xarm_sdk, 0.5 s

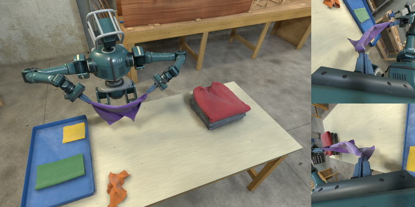R 399 -184 1128, 19 61 -77, 20 -79 -58, 2. L 406 198 1125, 4 -82 -57, -69 -44 58, 2. Base. Camera 1326 -28 1938, -68 20 -70, 29 96 0
right.set_servo_cartesian([398.7, -184.2, 1127.8, -142.8, -15.9, 2.2])
right.set_gripper_position(15)
left.set_servo_cartesian([406.2, 197.6, 1124.6, 134.8, -35.5, -27.4])
left.set_gripper_position(15)
base.move(0.0, 0.0, 0.0)

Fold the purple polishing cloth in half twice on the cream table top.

right.set_servo_cartesian([401.6, -196.3, 1112.5, -140.5, -18.7, 10.3])
right.set_gripper_position(270)
left.set_servo_cartesian([401.4, 177.8, 1165.1, 141.8, -28.9, -22.2])
left.set_gripper_position(0)
